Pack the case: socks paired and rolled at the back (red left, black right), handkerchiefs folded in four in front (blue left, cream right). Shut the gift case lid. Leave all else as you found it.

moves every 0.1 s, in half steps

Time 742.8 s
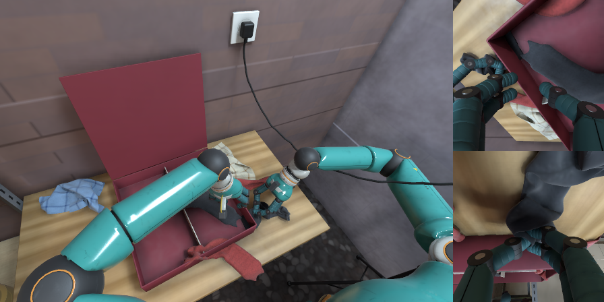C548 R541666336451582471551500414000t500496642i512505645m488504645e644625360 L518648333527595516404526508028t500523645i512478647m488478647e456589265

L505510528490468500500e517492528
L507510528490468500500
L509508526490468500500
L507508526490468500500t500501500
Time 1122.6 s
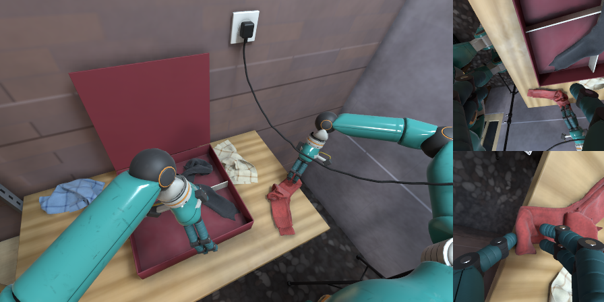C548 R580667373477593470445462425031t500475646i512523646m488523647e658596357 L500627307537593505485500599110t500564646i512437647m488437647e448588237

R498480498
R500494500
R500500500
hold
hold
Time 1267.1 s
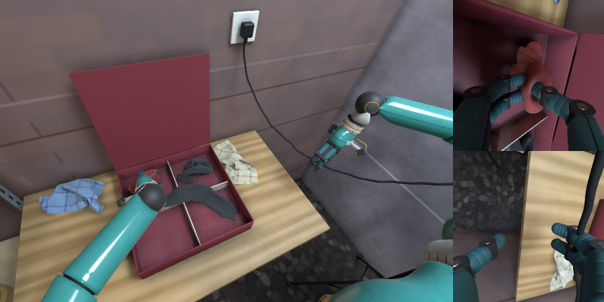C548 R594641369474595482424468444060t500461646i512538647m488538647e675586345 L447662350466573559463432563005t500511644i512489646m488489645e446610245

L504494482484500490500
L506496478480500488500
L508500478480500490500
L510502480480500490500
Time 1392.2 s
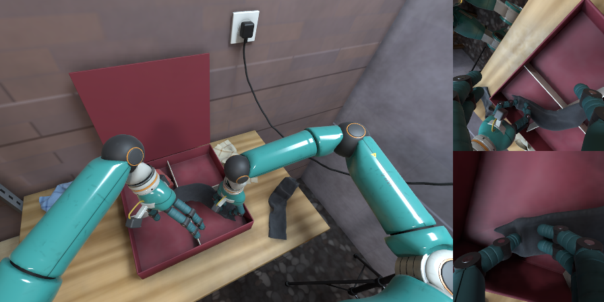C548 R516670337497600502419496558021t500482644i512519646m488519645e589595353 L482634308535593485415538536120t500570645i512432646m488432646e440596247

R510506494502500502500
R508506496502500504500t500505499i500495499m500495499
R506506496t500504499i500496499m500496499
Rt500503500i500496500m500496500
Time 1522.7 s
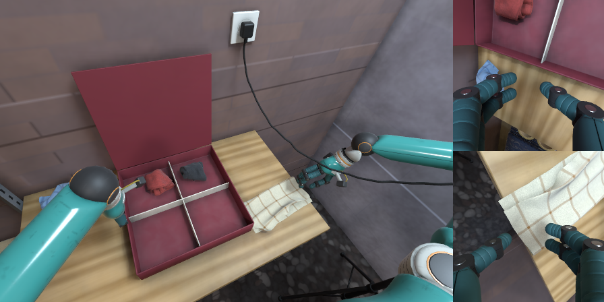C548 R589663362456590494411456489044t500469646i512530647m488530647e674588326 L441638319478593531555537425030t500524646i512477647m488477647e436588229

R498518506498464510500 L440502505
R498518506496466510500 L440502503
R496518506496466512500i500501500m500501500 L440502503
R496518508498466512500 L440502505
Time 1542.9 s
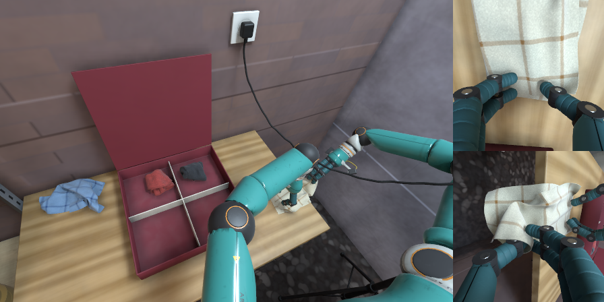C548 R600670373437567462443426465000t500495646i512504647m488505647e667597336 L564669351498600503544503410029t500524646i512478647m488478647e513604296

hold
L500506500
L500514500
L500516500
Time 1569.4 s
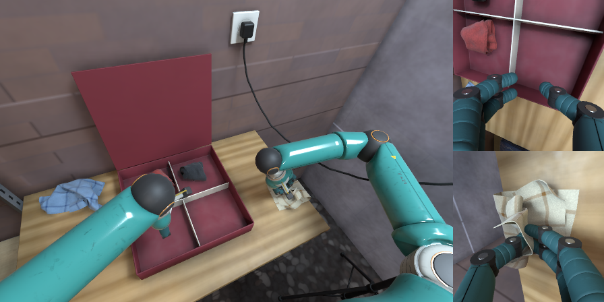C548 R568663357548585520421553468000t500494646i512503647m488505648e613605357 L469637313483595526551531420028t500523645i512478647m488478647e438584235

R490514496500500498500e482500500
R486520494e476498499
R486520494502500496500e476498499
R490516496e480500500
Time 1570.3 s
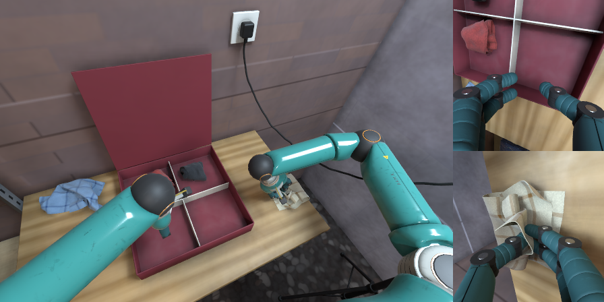C548 R565667356551584521422555469000t500494646i512503647m488505648e607605357 L469637313483595526551531420028t500523645i512478647m488478647e438585235

R504496502t500505497i500497497m500495496e500484498
R504496502t500493499i500509499m500508498e500478498
R504496502t500498500i500504500m500502499e500482498
R504498500t500489500i500512500m500511499e504486500
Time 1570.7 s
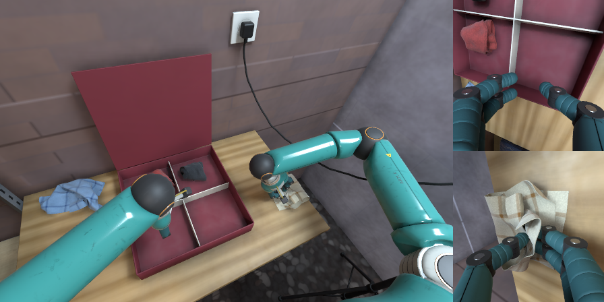C548 R566667356551584521422555469000t500492645i512506646m488507646e608602357 L469638313483595526551531420028t500523645i512478647m488478647e438584235

R498494498t500495501i500506500m500505500e496482498
R488496494498500502500t500490500i500510500m500510500e488482498
R476496491498500504500t500494500e478474496
R470500487498500504500m500505500e472476495
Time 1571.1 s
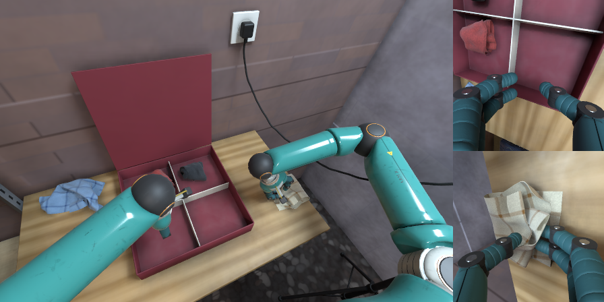C548 R564666355550584520422554468016t500483646i512516647m488516647e605597356 L469638313483595526551531420028t500523645i512478647m488478647e438585235

R464494487498500506500i500502500e470472491
R466496485496500508500e478486496
R470492487496500512500t500499500i500501500m500501500e496492498
R484480494492500520500e526486501
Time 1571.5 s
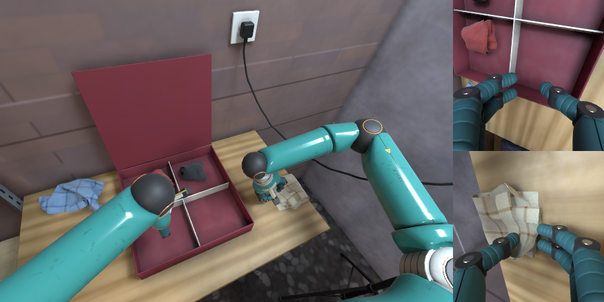C548 R556665352544588518419548467022t500480645i512519647m488519647e601593355 L469638313483595526551531420028t500523645i512478647m488478647e438584235

R496470500489500526500t500498500i500502500m500502500
R504462502489500528500
R508462504487500530500t500497500i500503500m500503500
R514464506487500530500i500502500m500502500
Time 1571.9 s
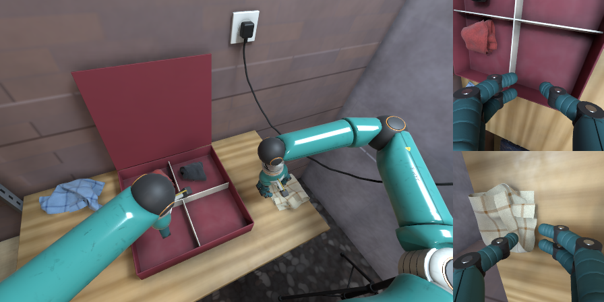C548 R556658352525596511411527464026t500478645i512521647m488521647e614590355 L469637313483595527551531420028t500523645i512478647m488478647e438584235

R522466508487500532500t500497500i500503500m500503500
R526466509487500532500
R524468509487500530500
R514480504492500518500
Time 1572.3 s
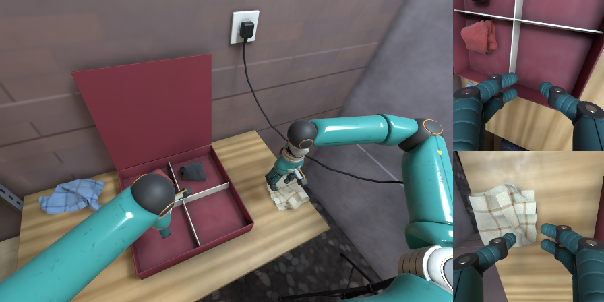C548 R560650354502600502407502462032t500475645i512524647m488524647e634588352 L469637313483595527551531420028t500523645i512478647m488478647e438584235

hold
R500500500
R500500502500500500500
hold
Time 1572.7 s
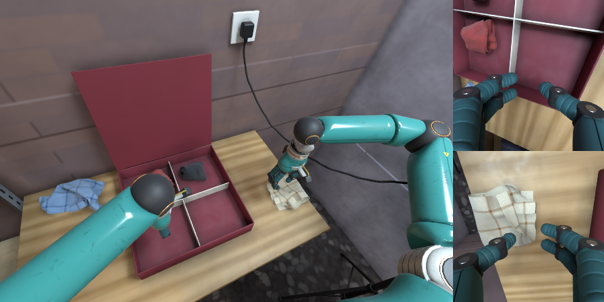C548 R560649354500600500407500462032t500475645i512524647m488524647e636588352 L469638313483595526551531420028t500523645i512478647m488478647e438584235

R504502502500500502500t500497500i500503500m500503500 L496500500
R526504515494498512500 L476502503
R551506527489498524500t500496500i500504500m500504500 L456502507502498500500
R563506529487498530500t500496500i500504500m500504500 L448500509
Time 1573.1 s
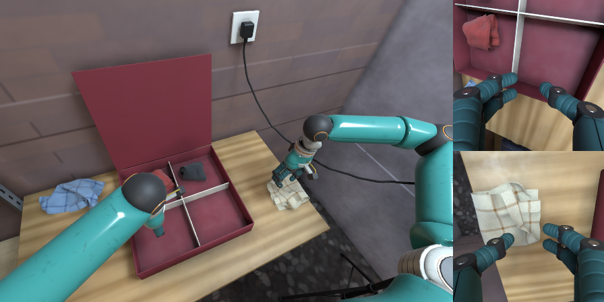C548 R566650357490599496408490462038t500472645i512527647m488527647e645589348 L463638314483595527551532420028t500523645i512478647m488478647e438585233

R561508527487498530500t500496500m500504500 L446500509502498502500
R549516523487498528500t500496500i500504500m500504500 L446502507502498502500
R540524519489498526500t500497500i500504500m500504500 L446502507502498502500
R536528517489498526500t500497500i500504500m500504500 L446500507502498502500
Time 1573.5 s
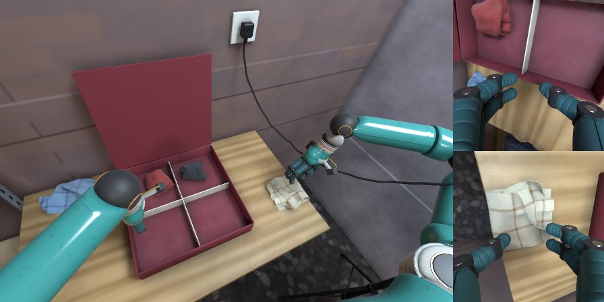C548 R577653362470594487413467462047t500467645i512531647m488531647e662590338 L452638316482594528552533421028t500523645i512478647m488478647e436587230

R534526517489498526500t500496500i500504500m500504500 L448500507502498502500
R534528517487498526500t500496500i500504500 L448500507502496502500
R532528517489498524500t500496500i500504500m500503500 L448500507
R524538513492500520500m500503500 L442502509502498502500
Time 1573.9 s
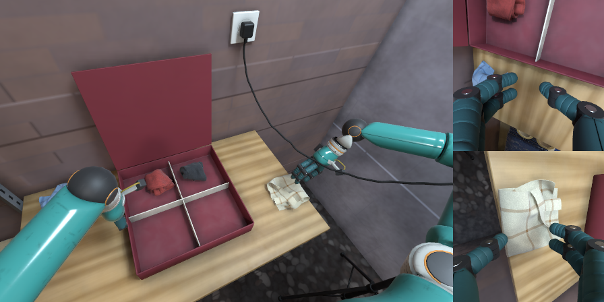C548 R583659365453586479422448465055t500463645i512536647m488535647e668590333 L440638317480594528553534423028t500523645i512478647m488478647e436588228

R510544506494500516500t500497500i500503500m500504500 L438502511504498502500
R504548502494500514500 L434500511504496502500e500500498
R504548500494500514500t500498500 L434498511e502496504
R500548500 L444498511502498502500
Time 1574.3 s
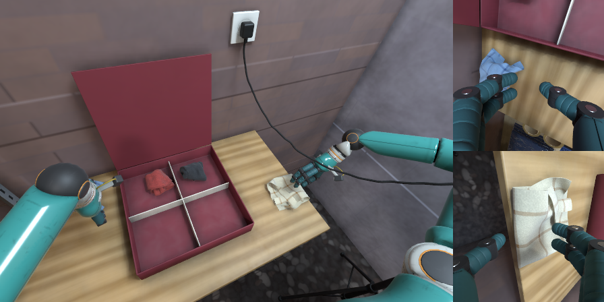C548 R585669366443578475429438468061t500461645i512538647m488539647e668593334 L426638320479593530555536424028t500523645i512478647m488478647e436589228

R496546498 L454502507
R496538498 L474504503
R502528500500500502500t500501500i500499500m500499500
R514516504498500506500t500504500i500497500m500497500
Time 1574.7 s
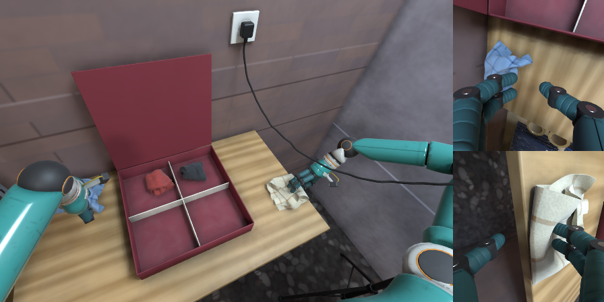C548 R584677366442577474430437468061t500460645i512538647m488539647e666596336 L420638321478593530555537425028t500523645i512478647m488478647e436589229

R526508511496500510500t500503500
R534506515496500510500i500497500m500497500
R532506515496500510500t500506499i500493499m500494499
R520504508496500508500t500501500i500499500m500499500
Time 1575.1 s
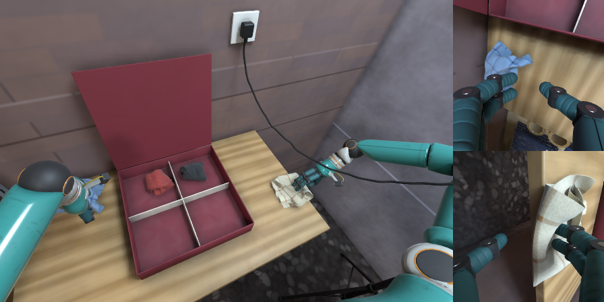C548 R590678368436572472435430470057t500464645i512539647m488538647e667596335 L420638321478593530555537425028t500523645i512478647m488478647e436589228

Rt500505499i500495499m500496499
R502502500t500498500i500497500m500497500
Ri500496500
Rt500497501i500496500m500496500
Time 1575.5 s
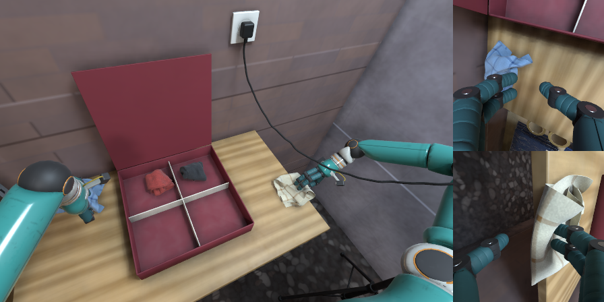C548 R591678369435570471436429471056t500465645i512538647m488537646e667597336 L420638321478593530555537425028t500523645i512478647m488478647e436589228

R500496500500500500500i500495500
R498482498498500504500
R488474494496500506500i500495500m500496500
R474482489i500499500m500499500e496492502
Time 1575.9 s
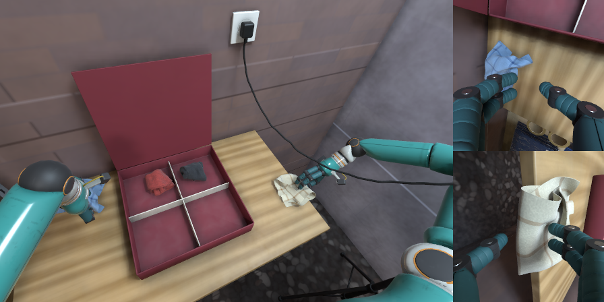C548 R589675368433568470438427472053t500464646i512533647m488533646e668596335 L420638321478593530555537425028t500523645i512478647m488478647e436589229

R466490487i500501500m500501500e492494506
R468490485i500502500
R476482485 L500500500
R488468492
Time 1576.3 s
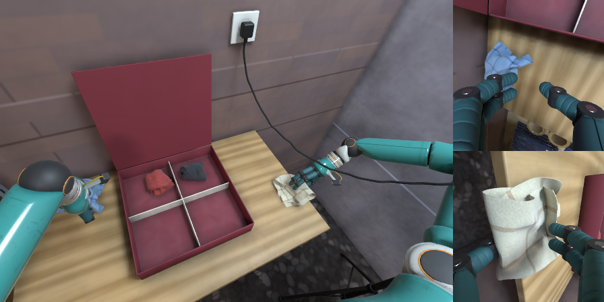C548 R584672365433568470438427472054t500464646i512534647m488534646e667595335 L420638321478593530555537425028t500523645i512478647m488478647e436589229

R498470498
R500484500
hold
hold
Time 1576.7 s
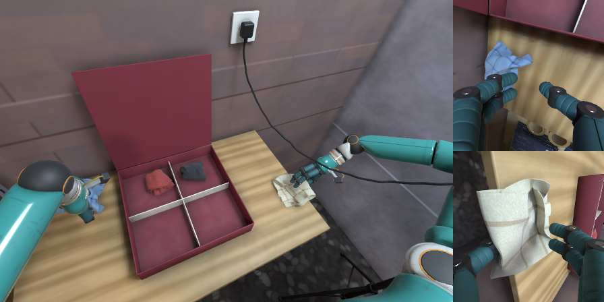C548 R583668365433568470438427472054t500463646i512534647m488534646e668593334 L420638321478593530555537425028t500523645i512478647m488478647e436589229

hold
hold
hold
Rt500501500
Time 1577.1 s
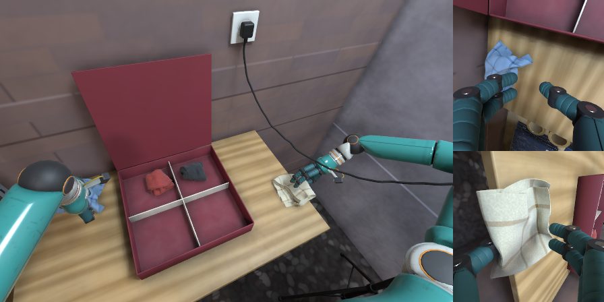C548 R583668365433568470438427472054t500463646i512534647m488534646e668593334 L420638321478593530555537425028t500523645i512478647m488478647e436589228

hold
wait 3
Rt500501499
hold
R502500500t500502500i500499500m500499500
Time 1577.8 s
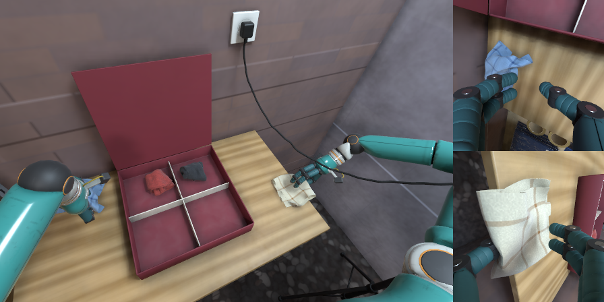C548 R583668365433568470438427472053t500464645i512534647m488534646e668593334 L420638321478593530555537425028t500523645i512478647m488478647e436589228

R504502502t500505500i500496500m500496500
R506504504t500506499i500495499
R506506504500500502500t500507499i500494499m500494499
R506506502t500507499i500494499m500494499
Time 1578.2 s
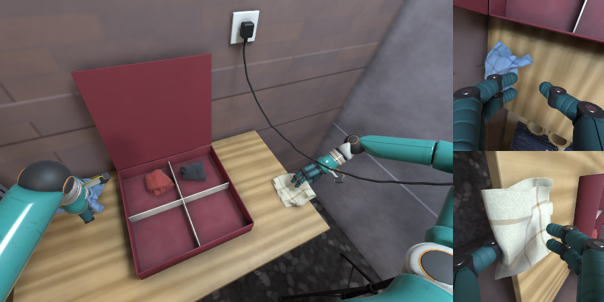C548 R584669365433567470439426472043t500470644i512530646m488530646e668594334 L420638321478593530555537425028t500523645i512478647m488478647e436589228

R506504502t500503501i500496500m500496500
R506504502498500502500t500503501i500497501m500497501
R506506502t500503501i500497501m500497501
R506506502498500502500t500504500i500491500m500491500
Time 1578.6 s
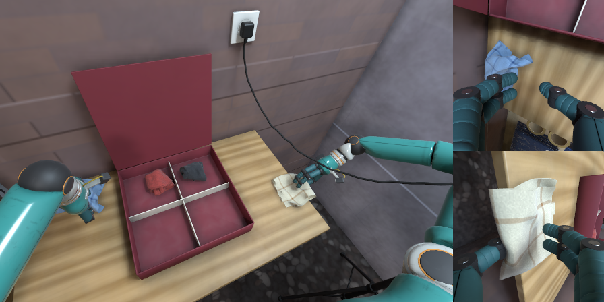C548 R585670366432566469439425473034t500475645i512526647m488526647e667594334 L420638321478593530555537425028t500523645i512478647m488478647e436589228

R504504504t500505500i500495500m500495500
R504506504500500504500t500505500i500495500m500493500
R506506502500500504500t500504500i500496500
R506506502498500504500t500504500i500495500m500495500
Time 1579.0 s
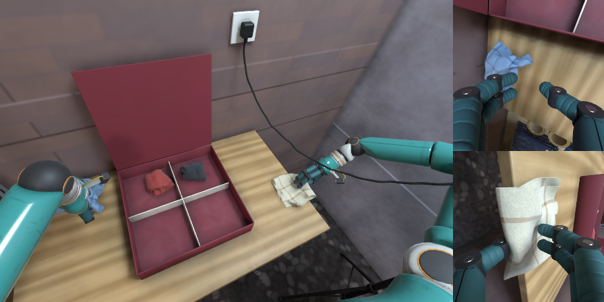C548 R586671366430564469441424473021t500480645i512519647m488518647e667595335 L420638321478593530555537425028t500523645i512478647m488478647e436589228

R506504502498500506500t500504500i500495500m500495500
R504504502498500506500t500504500i500495500m500495500e504512500
Rt500504500i500495500m500495500e506514498
Rt500501500i500499500m500499500
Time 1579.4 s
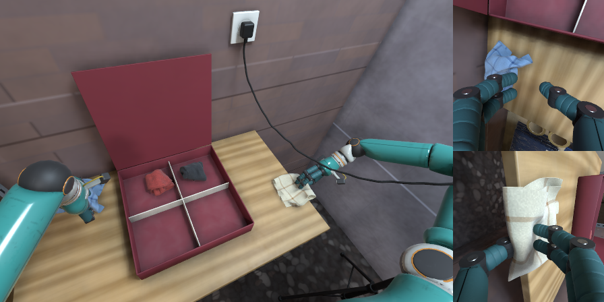C548 R587672367428562468444421474012t500484645i512514647m488513647e668597335 L420638321478593530555537425028t500523645i512478647m488478647e436589229

Rt500505499i500496499m500496499e504508500
Rt500509497i500493498m500493498
Rt500510496i500492497m500492497e506510496
R498500500t500508497i500493498m500493498
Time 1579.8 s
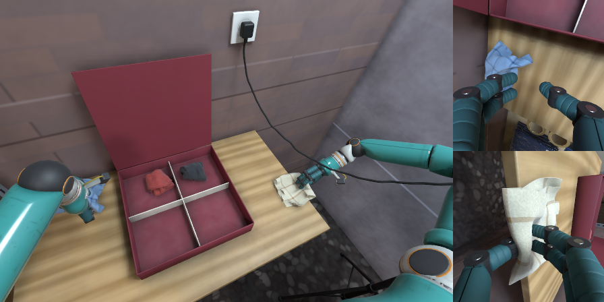C548 R587672367428562468444421474000t500491643i512508645m488508646e669598334 L420638321478593530555537425028t500523645i512478647m488478647e436589229

Rt500505498i500496498m500495498e506512496
Rt500503499i500497499m500496499
Rt500502499i500498499m500497499e508516496
Rt500501500i500499500m500498500
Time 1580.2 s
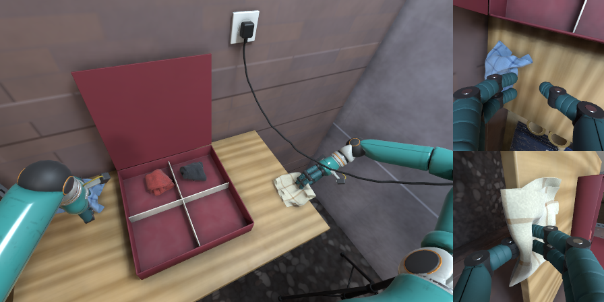C548 R587672367428562468444421474000t500491644i512508645m488508646e670601334 L420638321478593530555537425028t500523645i512478647m488478647e436589228

Rt500500501i500500501m500499500e508518494
Rt500499501e510524492
Re510528494
Re510526494
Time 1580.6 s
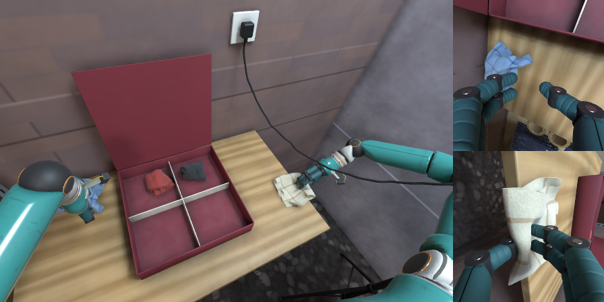C548 R587672367428562468444421474001t500490645i512508646m488508646e672605332 L420638321478593530555537425028t500523645i512478647m488478647e436589228

Re510530494 Le500502500
Rm500500501e510536492
Re510542490
Re508544490
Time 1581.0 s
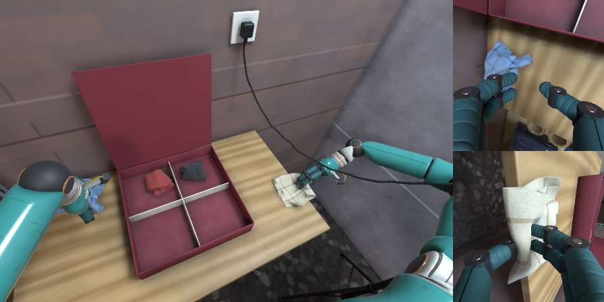C548 R587672367428562468444421474002t500490645i512508646m488508647e674613330 L420638321478593530555537425028t500523645i512478647m488478647e436589228

Re506550490
Rm500500499e504556490
Re502558488
Re498560488
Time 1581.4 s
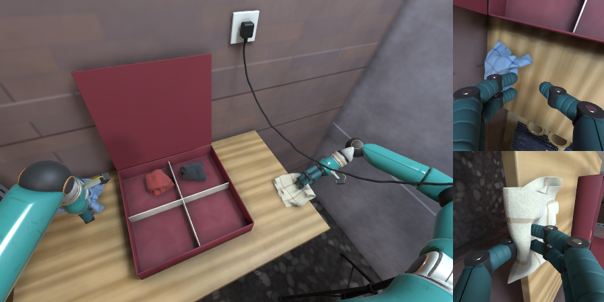C548 R587672367428562468444421474001t500490645i512508646m488508647e675625328 L420638321478593530555537425028t500523645i512478647m488478647e436589228

Rt500501500m500499500e494560488
R502504500498500504500t500504499i500497499m500496499
R504504502496500508500t500508497i500494498m500493498
Rt500510496i500493497m500492497
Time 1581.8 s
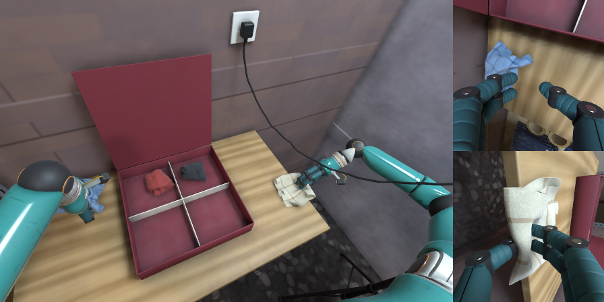C548 R588672367427560468445420475000t500491645i512508646m488508646e675634326 L420638321478593530555537425028t500523645i512478647m488478647e436589228

R500502500i500493497
hold
hold
hold
R500494498504500490500
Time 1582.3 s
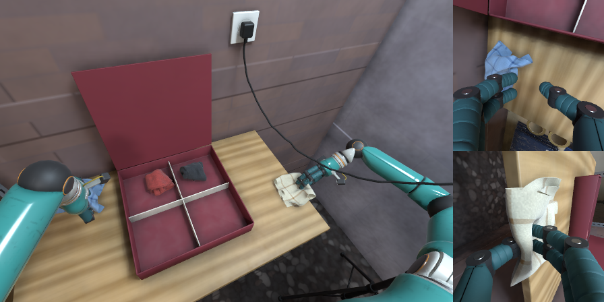C548 R588672367426559467446419476000t500491645i512507646m488508647e675634326 L420638321478593530555537425028t500523645i512478647m488478647e436589228

R498484498508500482500
R498480498510500478500i500493497
R498478498508500480500
R496468496506500484500m500492497
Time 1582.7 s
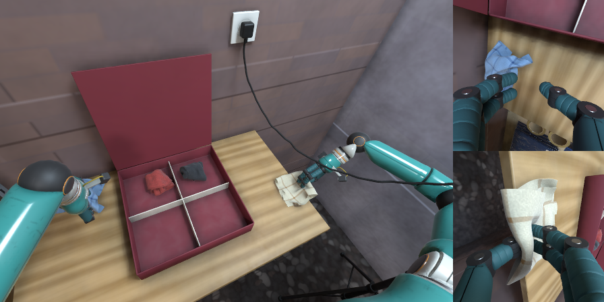C548 R588669367435571471436429471000t500492645i512507646m488507646e675625328 L420638321478593530555537425028t500523645i512478647m488478647e436589229

R494458496504500490500i500493497
R492454498504500492500
R490454498504500492500t500509496
R484452496504498490500
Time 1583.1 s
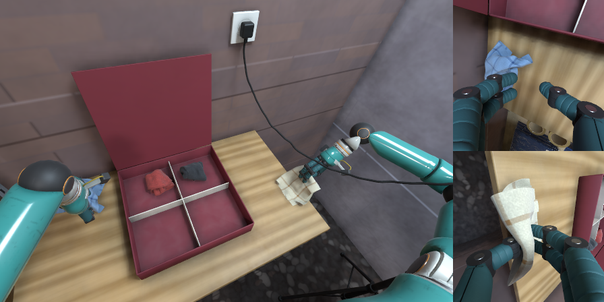C548 R586659366441576474431435469000t500492645i512507646m488507646e675617330 L420638321478593530555537425028t500523645i512478647m488478647e436589229

R480450494504498490500
R478446492504498490500
R478448490504498490500
R476456489504498492500
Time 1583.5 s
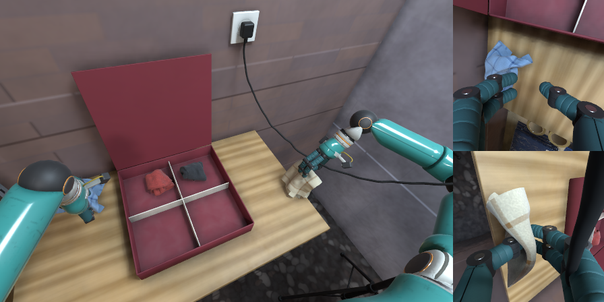C548 R581647364448582476426443465000t500492645i512507646m488507647e671609333 L420638321478593530555537425028t500523645i512478647m488478647e436589229

R472464489502498492500
R470470487502498494500
R470470487504498494500
R470470489504498494500
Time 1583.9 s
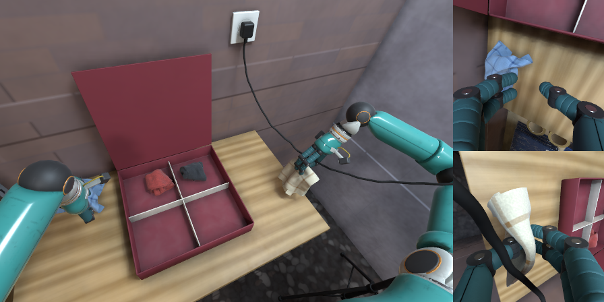C548 R575640362453585478423448463000t500492645i512507646m488507647e666607338 L420638321478593530555537425028t500523645i512478647m488478647e436589229

R470470489502498494500
R464476487502498494500
R456482483502500496500
R454486481
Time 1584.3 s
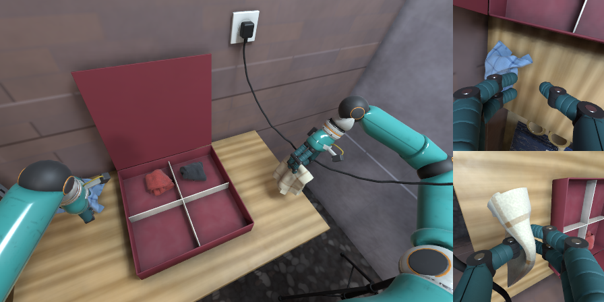C548 R567636358456587479422451461000t500492645i512507646m488507647e658610344 L420638321478593530555537425028t500523645i512478647m488478647e436589229

R454484481502500498500
R452482481
R456482481500500498500
R474490487
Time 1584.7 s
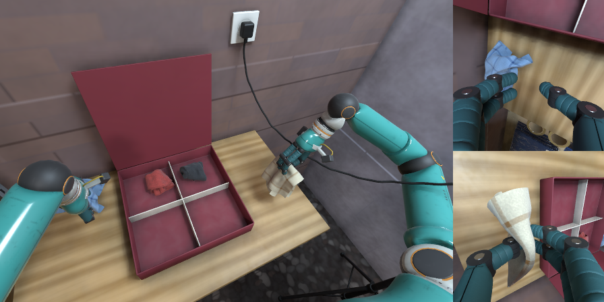C548 R557632354458588479421453461000t500492645i512507646m488507647e648612349 L420638321478593530555537425028t500523645i512478647m488478647e436589229

hold
R500500500
hold
hold
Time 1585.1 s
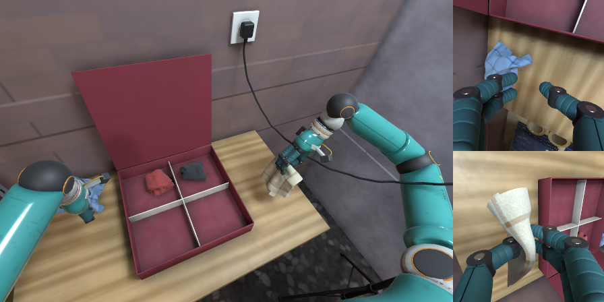C548 R557632354458588479421453461000t500492645i512507646m488507647e647612350 L420638321478593530555537425028t500523645i512478647m488478647e436589229

hold
R502500502
hold
R500500502
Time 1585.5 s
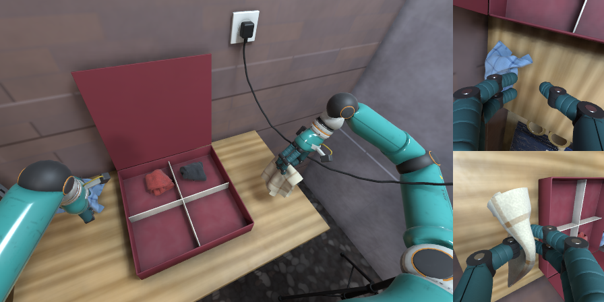C548 R557632354457588479421453461000t500492645i512507646m488507647e647612350 L420638321478593530555537425028t500523645i512478647m488478647e436589228

hold
hold
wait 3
R482510494504500492500
R462518487508500484500
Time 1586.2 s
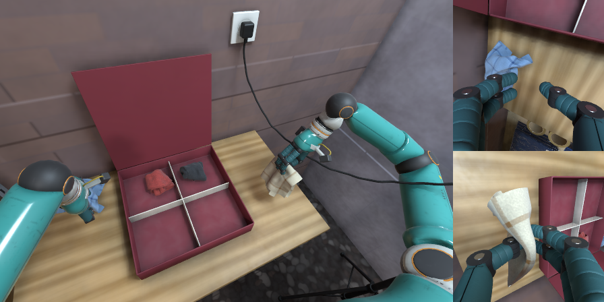C548 R556633354460589480420455461000t500492645i512507646m488507647e645613351 L420638321478593530555537425028t500523645i512478647m488478647e436589229

R452520485508500482500
R452520483510500482500
R454522483510500482500
R454522483510500482500
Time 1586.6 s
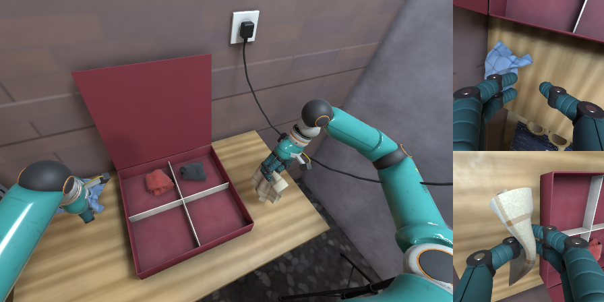C548 R546638351472595487415469458000t500492645i512507646m488507647e629614356 L420638321478593530555537425028t500523645i512478647m488478647e436589229

R450524481510500480500e424488512
R448526479511500476500e420474508
R447526477513500476500e414470504
R445524477513500476500e412464498
